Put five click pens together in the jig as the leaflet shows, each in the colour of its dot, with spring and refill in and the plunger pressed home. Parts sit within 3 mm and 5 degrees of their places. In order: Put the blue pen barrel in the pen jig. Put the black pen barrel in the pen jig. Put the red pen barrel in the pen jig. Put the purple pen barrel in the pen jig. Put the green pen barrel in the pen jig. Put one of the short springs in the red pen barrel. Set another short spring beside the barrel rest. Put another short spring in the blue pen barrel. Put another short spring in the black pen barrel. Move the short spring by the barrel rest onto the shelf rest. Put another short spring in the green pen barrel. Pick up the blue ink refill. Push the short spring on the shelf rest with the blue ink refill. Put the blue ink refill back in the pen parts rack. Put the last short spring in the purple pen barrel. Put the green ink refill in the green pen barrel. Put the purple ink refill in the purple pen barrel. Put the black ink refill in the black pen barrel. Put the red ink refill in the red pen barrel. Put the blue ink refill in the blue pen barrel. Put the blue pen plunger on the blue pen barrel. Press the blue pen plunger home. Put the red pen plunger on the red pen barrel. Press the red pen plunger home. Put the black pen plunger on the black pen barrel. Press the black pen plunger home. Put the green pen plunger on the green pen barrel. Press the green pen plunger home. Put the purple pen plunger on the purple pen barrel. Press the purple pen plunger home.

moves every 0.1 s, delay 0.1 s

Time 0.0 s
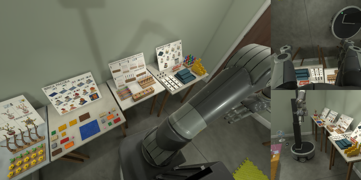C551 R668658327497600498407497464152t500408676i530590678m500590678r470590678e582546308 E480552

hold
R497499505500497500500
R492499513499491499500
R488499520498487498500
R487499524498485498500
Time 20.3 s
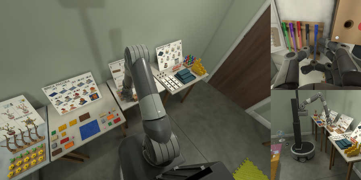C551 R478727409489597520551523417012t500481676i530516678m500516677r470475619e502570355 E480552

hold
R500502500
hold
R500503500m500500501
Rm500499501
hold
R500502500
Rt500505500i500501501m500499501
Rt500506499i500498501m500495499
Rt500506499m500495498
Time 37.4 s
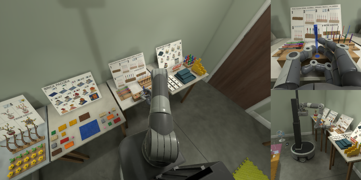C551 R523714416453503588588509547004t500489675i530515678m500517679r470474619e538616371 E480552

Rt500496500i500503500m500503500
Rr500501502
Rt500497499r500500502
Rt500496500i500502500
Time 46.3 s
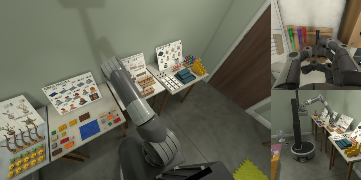C551 R477727418498600505551506414004t500488676i530519678m500515677r470475619e475582348 E480552

R500492501
R501492500t500497501
R501494500
R501495500
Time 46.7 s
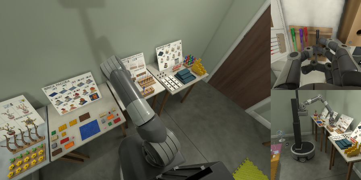C551 R477724418498600506551506414000t500491675i530519678m500511676r470475619e475581347 E480552

R500495500t500498500
R500496499
R500497499
hold
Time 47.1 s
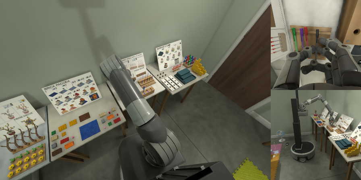C551 R477722418498600505551506414000t500487676i530519678m500510675r470475619e475579346 E480552

R500499500
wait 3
Rt500495500i500502500m500505502
hold
Rm500505502
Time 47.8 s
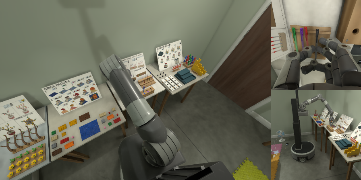C551 R477721418498600505551506414001t500486676i530519678m500510675r470475619e475579346 E480552

Rt500497500m500505501
Rm500505501
hold
hold
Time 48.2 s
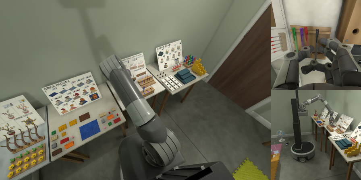C551 R477721418498600505551506414012t500482676i530521678m500517677r470475619e475579346 E480552

hold
hold
R500503499501500500500
R500507499502500501500
R501509498503500502500
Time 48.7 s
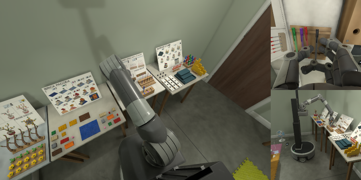C551 R477722418498600506552506415014t500481676i530521678m500519678r470475619e475579346 E480552

R501509498503500502500
R500508499
R500507500
R501505501
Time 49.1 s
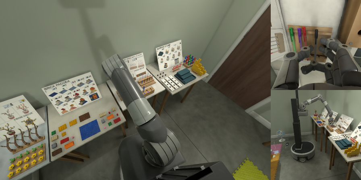C551 R477726417496599509551510415014t500481676i530521678m500519678r470475619e477579348 E480552

R501503501
R500502500
R500502500i500501501m500500501
Ri500500501
Rm500499501
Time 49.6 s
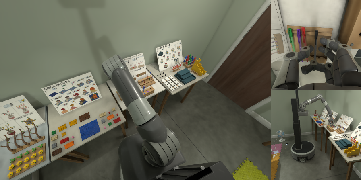C551 R477727418496599509551510415013t500481676i530520678m500518678r470475619e477580349 E480552

Rt500503501i500498501m500500501
hold
Rt500503501i500498501
Rt500505500
Ri500501500
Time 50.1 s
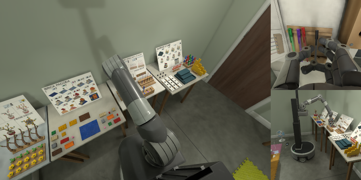C551 R477727418496599509551510415010t500484677i530517678m500517678r470475619e477580348 E480552

Ri500502501
hold
Rt500501499
hold
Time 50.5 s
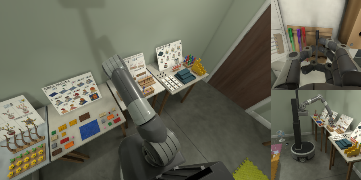C551 R477727418496599509551510415007t500487676i530517678m500517678r470475619e477580348 E480552

Rt500502498
hold
hold
hold
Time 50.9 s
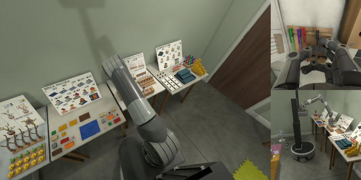C551 R477727418496599509551510415006t500488675i530517678m500517678r470475619e477580348 E480552

R500502500
R501501500
R501500500
Rt500499501
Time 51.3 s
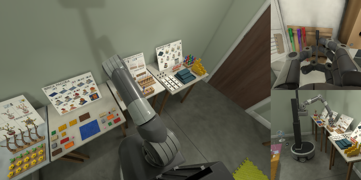C551 R477727418496599509551510415006t500488675i530518679m500518679r470475619e477580348 E480552

R501499499t500499502i500500501
R500498500t500500501i500499500
R500497500t500500501
R500496500i500499500
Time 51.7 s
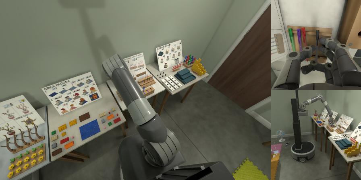C551 R477726418496599509551510415008t500487676i530518679m500518679r470475619e477580348 E480552

R500495500
R500494500t500500499
R499493500
R499493500
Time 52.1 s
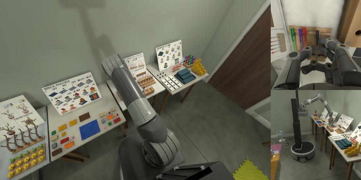C551 R477724418496599510551510415008t500487676i530517679m500518679r470475619e477578347 E480552

R500494499
R500495499
R500496500
R500498501
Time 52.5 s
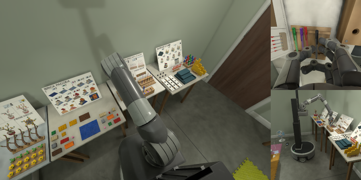C551 R477721417496599509551510415008t500487676i530517679m500518679r470475619e477576346 E480552

hold
hold
hold
hold
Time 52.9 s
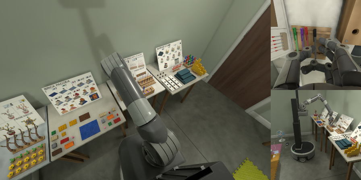C551 R477721418496599509551510415008t500487676i530517679m500518679r470475619e477576346 E480552

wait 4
Rt500496500i500502499m500500499
hold
hold
Ri500502499
Ri500502500
hold
Ri500501500
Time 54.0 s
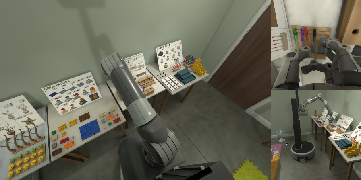C551 R477721418496599509551510415011t500483676i530520678m500518678r470475619e477576346 E480552

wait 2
R499501501498499499500
R498502503497497498500
R497503503496497497500
R497504502495497497500
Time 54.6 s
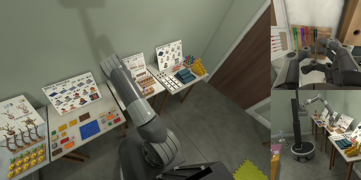C551 R477721418498600506554507416011t500483676i530520678m500518678r470475619e476578346 E480552

R497506502496497498500
R498508503497497498500
R499508501
R500507500
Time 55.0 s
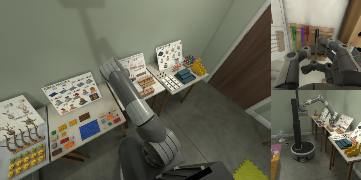C551 R476724419501600500557500418011t500483676i530520678m500518678r470475619e473584348 E480552

R500506500
R500505500
hold
hold
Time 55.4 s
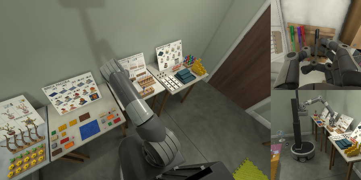C551 R475727419501600500557500418011t500483676i530520678m500518678r470475619e473586348 E480552

hold
Rt500507498m500498500
hold
Rt500507498m500498500
Rt500506498m500498500
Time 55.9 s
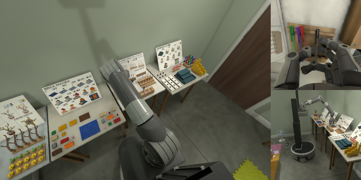C551 R475727419501600501557500418008t500485675i530520678m500517678r470475619e473586349 E480552

Rt500506498m500498500
hold
Rt500505499m500497500
Rt500505499
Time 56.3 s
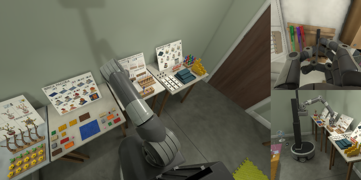C551 R475727419501600501557500418005t500491674i530520678m500519679r470475619e473586349 E480552

hold
Rt500505499
hold
hold
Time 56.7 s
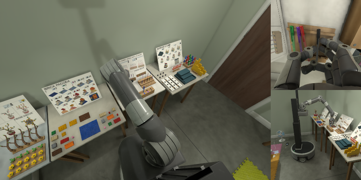C551 R475727419501600501557500418004t500492674i530521678m500519680r470475619e473586349 E480552

hold
R500500499
R500499499
R500498500
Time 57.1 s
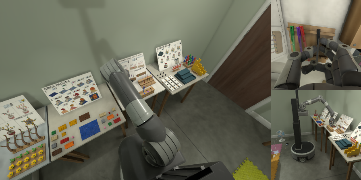C551 R475726419501600501557500418004t500493674i530521678m500520680r470475619e473586348 E480552

R500497500
R500497500
R500496500
R500495500
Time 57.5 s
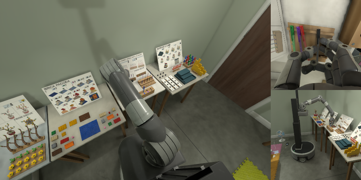C551 R476726419501600501557500418004t500493674i530521678m500520680r470475619e473585348 E480552

R501496500
R501497501
hold
R500499500
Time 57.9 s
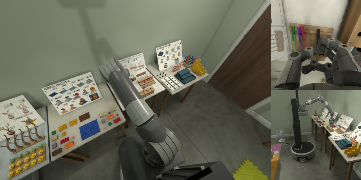C551 R476724419501600501557500418004t500493674i530521678m500520680r470475619e473584348 E480552

hold
hold
hold
R500487499502499500500
R500474498504498499500
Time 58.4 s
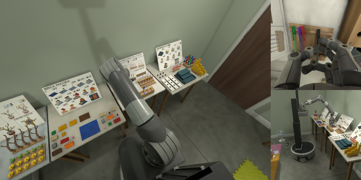C551 R476723419501600501558500418004t500493674i530521678m500520680r470475619e473584347 E480552

R500465497505497499500
R501464496507496498500
R503466495509494497500
R505471493511492497500
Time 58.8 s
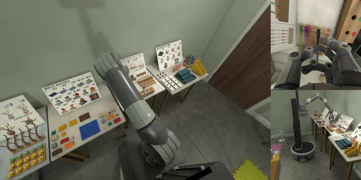C551 R476708418503599511562507422004t500493674i530521678m500520680r470475619e473572340 E480552

R509477492513491497500
R511482491513491497500
R512484490513491497500
R514485489513492496500
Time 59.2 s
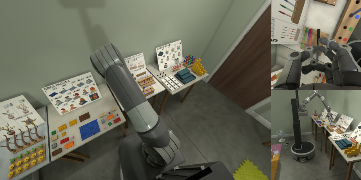C551 R480698415504595530573518434004t500493674i530521678m500520680r470475619e476558331 E480552

R516488490513492496500
R516491491512492497500
R517492492512491497500
R517491492513491497500e537488506
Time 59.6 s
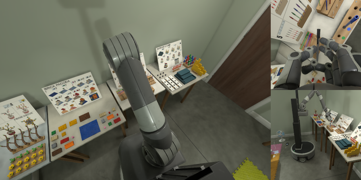C551 R487693412504587548581526448004t500493674i530521678m500520680r470475619e489547328 E480552

R516493492514491497500e530493506
R515496493513491497500
R516497494513492498500
R517497495513492498500
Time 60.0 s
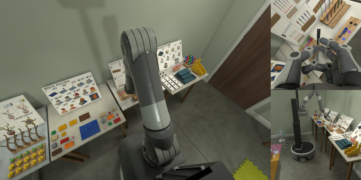C551 R494690409500576565589530465003t500493674i530521678m500520680r470475619e503543331 E480552

R516499494513491497500
R516500495513491497500
R517501496514491497500
R519501497514491497500
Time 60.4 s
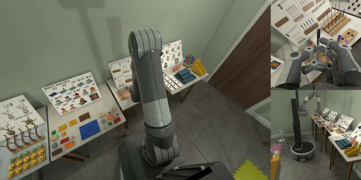C551 R501688407493562578593531483003t500493674i530521678m500520680r470475619e508547337 E480552

R521502497513491498500
R522503498513492498500
R524504498514492497500
R526504499514491497500
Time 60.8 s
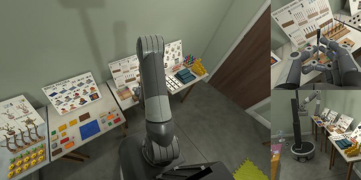C551 R509688406484546587596529502003t500493674i530521678m500520680r470475619e515556348 E480552

R528503500514491497500e531535527
R529503501514491497500e533535523
R529503503514491497500e537535519
R529503505514492497500
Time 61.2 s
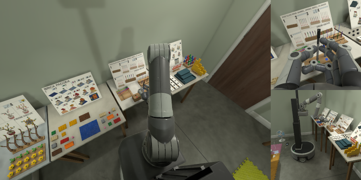C551 R520688406474529592595522520003t500494674i530521678m500520680r470475619e527570359 E480552

R529504506513492497500t500500499
R529504507513491497500t500498499
R527505512513491497500t500498499e532531506
R526507518513491497500t500499499e527531505
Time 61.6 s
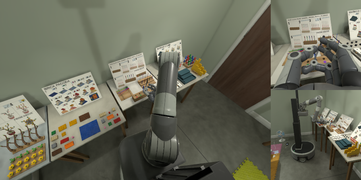C551 R530689409464514592593514534000t500494673i530521678m500516679r470475619e544583363 E480552

R522509525511492498500t500501500e520529504
R519510528509495498500t500501500e513526503
R514510526506497499500e507521503
R508509521503498499500
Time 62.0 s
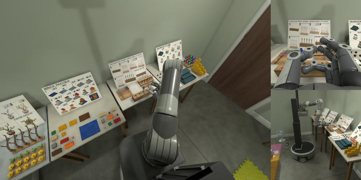C551 R540692420453499588588503547000t500493673i530521678m500516679r470475619e553595365 E480552

R504508516
R502508511
R500506508
R500505506
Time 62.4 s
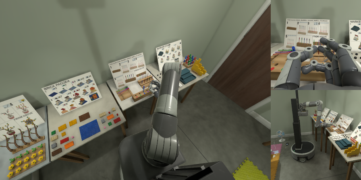C551 R542696426452497588588501548000t500494673i530521678m500516679r470475619e553601366 E480552

R500503503
hold
hold
hold
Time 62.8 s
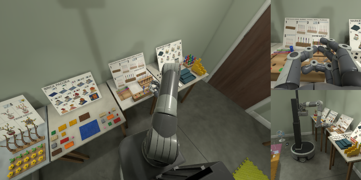C551 R542697428452498588588502548000t500494673i530521678m500516679r470475619e553603367 E480552

hold
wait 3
R501497503497500498500t500486503i500497500m500502499r500504520
R502495505493500495500t500478503i500506500m500511499r500545556
R501494507491500493500t500472503i500515500m500518500r500552553
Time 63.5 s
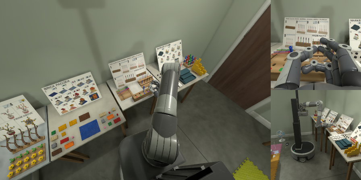C551 R542696428452500588588501548001t500492673i530520678m500516679r470475623e551601367 E480552

R501494508490500493500t500471501i500521500m500524500r500562535e465478502
R502494509489500493500t500470500i500523500m500527500r500543509e463479500
R502495509489500492500t500471500i500526500m500526500r500530504e464481498
R502496510489500492500m500519500r500522501e465484497
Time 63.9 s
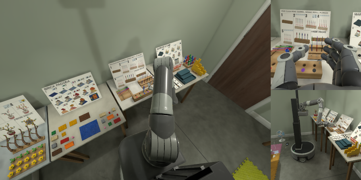C551 R543695431453518586588500548056t500460676i530539678m500540679r470536677e537592367 E480552

R502497511489500492500e465486497
R501498511488500492500
R500498512488501493500
R500499512489502493500
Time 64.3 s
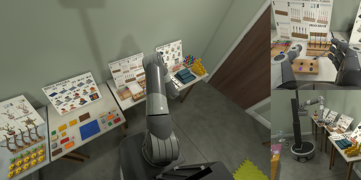C551 R544694436455537581587498549094t500440676i530558678m500558679r470557678e523586366 E480552

R500501512489502493500
R499502513488502493500
R498504514488502493500e482493494
R498506514489502493500e490491494
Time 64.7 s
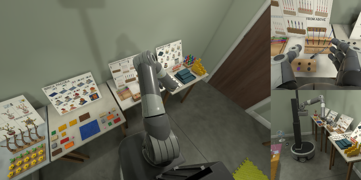C551 R544696441461555574588498548095t500439676i530558678m500558679r470558678e511584364 E480552

R500508514489503493500e493494496
R499509515488503494500e494496497
R497509515489503494500e496498498
R498508512491502495500e496500499
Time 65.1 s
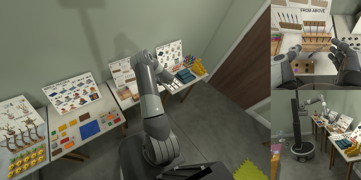C551 R544699448469570564589498545095t500439676i530558678m500558679r470558678e509581362 E480552

R499506509493502495500e496501500
R499505507494501496500e497501500
R498504505495501497500e500500500
R499503504497501498500e508496500
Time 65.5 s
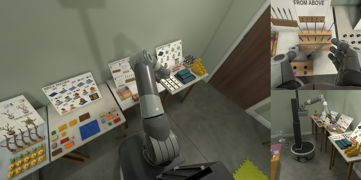C551 R543703452476579556590497543095t500439676i530558678m500558679r470558678e508581362 E480552

R500501504498501499500e513492499
Re510494499
hold
hold
